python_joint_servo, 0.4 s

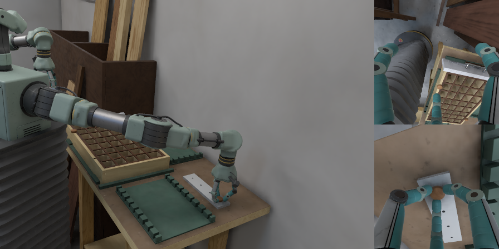R joints 67 80 -78 45 -114 96 9, 332 -761 22, 0 0 -100, -27 96 0, 23, tips 0 -18 147, 18 11 146, -17 10 146. L joints 101 49 -77 121 -121 132 43, 395 222 234, 0 0 -100, 96 27 1, 140, tips 0 78 147, 68 -39 147, -67 -38 146. Torso joints 378. Base. Camera -691 -1046 715, 85 38 -37, 44 -89 11
right.servo_j([1.173, 1.402, -1.361, 0.778, -1.989, 1.671, 0.153])
right.gripper.move(0.023)
right.move_thumb(0.000, -0.018, 0.147)
right.move_index(0.018, 0.011, 0.146)
right.move_middle(-0.017, 0.010, 0.146)
left.servo_j([1.765, 0.860, -1.335, 2.120, -2.107, 2.303, 0.743])
left.gripper.move(0.140)
left.move_thumb(0.000, 0.078, 0.147)
left.move_index(0.068, -0.039, 0.147)
left.move_middle(-0.067, -0.038, 0.146)
torso.move(0.378)
base.move(0.000, 0.000, 0.000)

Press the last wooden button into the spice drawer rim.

right.servo_j([1.203, 1.409, -1.361, 0.784, -2.020, 1.704, 0.141])
right.gripper.move(0.008)
right.move_thumb(0.000, -0.006, 0.142)
right.move_index(0.005, 0.003, 0.140)
right.move_middle(-0.005, 0.002, 0.140)
left.move_thumb(0.000, 0.078, 0.146)
left.move_index(0.067, -0.039, 0.147)
left.move_middle(-0.068, -0.039, 0.147)
